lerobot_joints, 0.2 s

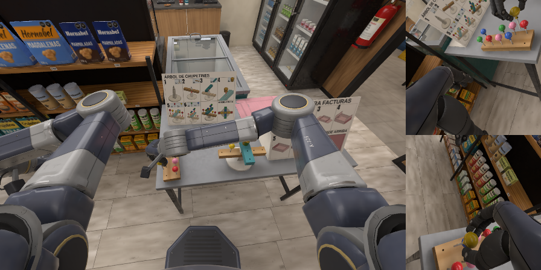R joints -1 82 -102 92 52 -53 53, 387 172 988, 0 0 -100, 57 82 0, 23, tips 15 27 124, 24 66 125, 6 66 125, -9 41 63, -21 39 57. L joints 10 85 97 101 -61 -114 -142, 335 439 1022, -1 0 -100, -84 55 1, 96, tips 15 12 123, 21 -106 124, 4 -106 125, -13 -107 122, -28 -104 102. Torso joints 667. Base. Head 0 52. Camera 109 2 1521, 61 0 -79, 0 -100 0
{"right_j1.pos": -1.3, "right_j2.pos": 82.5, "right_j3.pos": -101.7, "right_j4.pos": 92.4, "right_j5.pos": 52.4, "right_j6.pos": -52.5, "right_j7.pos": 52.8, "right_grip.pos": 24, "right_thumb_x.pos": 15.0, "right_thumb_y.pos": 27.5, "right_thumb_z.pos": 124.1, "right_index_x.pos": 23.8, "right_index_y.pos": 65.9, "right_index_z.pos": 125.3, "right_middle_x.pos": 6.4, "right_middle_y.pos": 65.8, "right_middle_z.pos": 125.3, "right_ring_x.pos": -9.5, "right_ring_y.pos": 40.8, "right_ring_z.pos": 62.7, "right_little_x.pos": -21.1, "right_little_y.pos": 39.3, "right_little_z.pos": 56.8, "left_j1.pos": 10.2, "left_j2.pos": 84.5, "left_j3.pos": 97.4, "left_j4.pos": 101.3, "left_j5.pos": -61.4, "left_j6.pos": -114.0, "left_j7.pos": -142.1, "left_grip.pos": 100, "left_thumb_x.pos": 15.1, "left_thumb_y.pos": 12.0, "left_thumb_z.pos": 123.1, "left_index_x.pos": 21.1, "left_index_y.pos": -105.7, "left_index_z.pos": 124.2, "left_middle_x.pos": 4.0, "left_middle_y.pos": -106.2, "left_middle_z.pos": 125.3, "left_ring_x.pos": -12.6, "left_ring_y.pos": -106.9, "left_ring_z.pos": 121.5, "left_little_x.pos": -28.2, "left_little_y.pos": -104.4, "left_little_z.pos": 102.2, "t1.pos": 666.6, "forward.pos": 0.0, "left.pos": 0.0, "turn_left.pos": 0.0, "pan.pos": 0.0, "tilt.pos": 52.0}

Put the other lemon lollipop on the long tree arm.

{"right_j1.pos": 2.0, "right_j2.pos": 83.0, "right_j3.pos": -101.3, "right_j4.pos": 95.5, "right_j5.pos": 52.0, "right_j6.pos": -54.0, "right_j7.pos": 54.0, "right_grip.pos": 21, "right_thumb_x.pos": 15.1, "right_thumb_y.pos": 29.5, "right_thumb_z.pos": 123.5, "right_index_x.pos": 23.5, "right_index_y.pos": 65.1, "right_index_z.pos": 124.5, "right_middle_x.pos": 6.4, "right_middle_y.pos": 64.8, "right_middle_z.pos": 124.3, "right_ring_x.pos": -9.5, "right_ring_y.pos": 40.9, "right_ring_z.pos": 62.5, "right_little_x.pos": -20.6, "right_little_y.pos": 39.2, "right_little_z.pos": 57.3, "left_j1.pos": 10.1, "left_j2.pos": 84.5, "left_j3.pos": 97.4, "left_j4.pos": 101.5, "left_j5.pos": -61.4, "left_j6.pos": -114.0, "left_j7.pos": -142.1, "left_grip.pos": 100, "left_thumb_x.pos": 15.0, "left_thumb_y.pos": 12.0, "left_thumb_z.pos": 123.1, "left_index_x.pos": 21.1, "left_index_y.pos": -105.7, "left_index_z.pos": 124.2, "left_middle_x.pos": 4.0, "left_middle_y.pos": -106.2, "left_middle_z.pos": 125.3, "left_ring_x.pos": -12.6, "left_ring_y.pos": -106.9, "left_ring_z.pos": 121.5, "left_little_x.pos": -28.2, "left_little_y.pos": -104.4, "left_little_z.pos": 102.2, "t1.pos": 666.7, "forward.pos": 0.0, "left.pos": 0.0, "turn_left.pos": 0.0, "pan.pos": 0.0, "tilt.pos": 52.0}
